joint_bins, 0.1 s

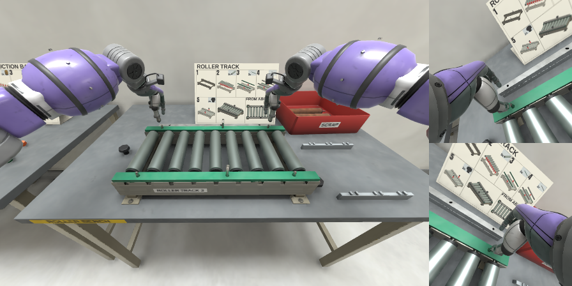R joints 133 37 -95 70 75 -62 37, 710 -210 937, 0 0 -100, 100 1 0, 26, tips 15 18 124, 15 75 125, 6 43 74, -10 40 66. L joints 124 37 -79 72 65 -70 36, 707 210 937, 0 0 -100, -100 -1 0, 26, tips 14 -18 124, 15 -76 125, 6 -43 75, -10 -40 66. Torso joints 310. Base. Head 0 39. Camera 202 0 1202, 78 0 -63, 0 -100 0

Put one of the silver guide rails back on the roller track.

126 121 130 113 131 129 119 68 128 128 128 128 128 128 128 128 128 128 128 128 128 121 129 114 129 130 120 70 128 128 128 128 128 128 128 128 128 128 128 128 128 128 128 128 128 128
